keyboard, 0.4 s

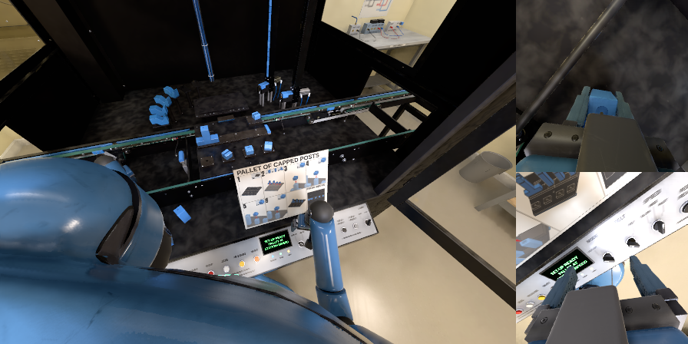R 203 741 250, 1 100 9, 99 0 -12, 94. L -673 751 500, -25 94 24, 69 0 73, 42. Base. Head 22 53. Camera 802, 0 80 60, 100 0 0

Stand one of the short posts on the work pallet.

L> d13 r11 w4 x10
